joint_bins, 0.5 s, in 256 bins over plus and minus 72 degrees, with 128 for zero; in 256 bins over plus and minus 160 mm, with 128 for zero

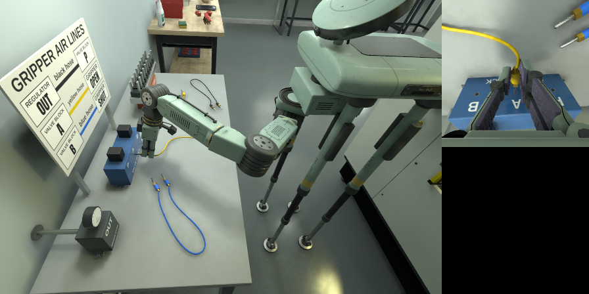R joints -61 104 80 98 -94 -88 -38, 784 102 914, 25 6 -97, 1 100 7, 14. Torso joints 583. Base. Camera 573 683 1536, -8 -70 -71, -100 5 6

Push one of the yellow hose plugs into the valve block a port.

135 128 131 116 129 128 132 0 128 128 128 128
